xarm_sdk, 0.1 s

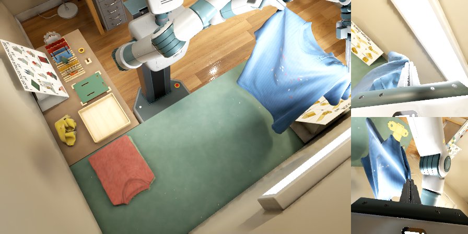R 397 372 713, 36 70 -62, -36 72 60, 2. L 761 378 716, 70 -11 -71, 58 -50 65, 3. Base. Camera 794 -418 1452, -29 20 -94, 55 83 1
right.set_servo_cartesian([397.2, 371.6, 713.2, 136.2, 30.7, -179.3])
right.set_gripper_position(15)
left.set_servo_cartesian([760.7, 378.0, 716.5, 137.6, -16.7, 63.6])
left.set_gripper_position(19)
base.move(0.0, 0.0, 0.0)

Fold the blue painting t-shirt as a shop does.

right.set_servo_cartesian([394.8, 351.2, 689.7, 137.8, 29.1, -179.4])
right.set_gripper_position(29)
left.set_servo_cartesian([761.9, 359.1, 691.4, 138.3, -17.4, 60.6])
left.set_gripper_position(35)
